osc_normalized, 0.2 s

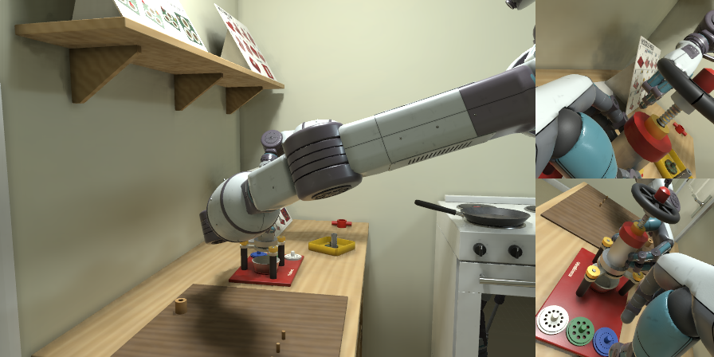R 836 -313 168, 0 0 -100, -5 100 0, 15, tips 22 33 153, 23 83 155, 9 54 93. L 781 -126 151, -53 -77 -34, -82 57 0, 42, tips 21 -27 153, 33 -89 154, 9 -90 154. Base. Camera 281 1089 457, 37 -92 -12, -93 -37 -1

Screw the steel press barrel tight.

[0.000, 0.000, 0.000, 0.000, 0.000, 0.000, 0.75, 0.000, 0.000, 0.000, 0.000, 0.000, 0.000, 0.000, 0.000, 0.000, 0.000, 0.000, 0.000, 0.000, 0.000, 0.000, 0.23, -0.016, 0.198, 0.045, 0.010, -0.118, 0.025, 0.002, -0.108, 0.032, 0.000, 0.000, 0.000]
